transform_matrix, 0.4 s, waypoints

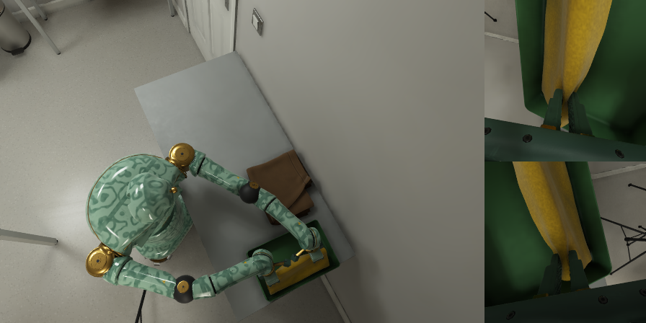R 708 51 860, 42 -5 -91, 74 -57 37, 13. L 818 225 860, 42 -2 -91, -73 58 -36, 11. Base. Camera 505 -29 2224, -12 31 -94, 85 53 6
right matrix: 0.532 0.736 0.418 0.708 0.822 -0.567 -0.047 0.051 0.202 0.369 -0.907 0.860; gripper: 0.013
left matrix: -0.534 -0.733 0.421 0.818 -0.814 0.580 -0.024 0.225 -0.226 -0.355 -0.907 0.860; gripper: 0.011
base: 0.000 0.000 0.000

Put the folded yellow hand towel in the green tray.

right matrix: 0.532 0.782 0.325 0.691 0.823 -0.567 0.017 0.062 0.198 0.259 -0.945 0.842; gripper: 0.006
left matrix: -0.536 -0.779 0.326 0.801 -0.816 0.577 0.039 0.236 -0.218 -0.246 -0.944 0.842; gripper: 0.007
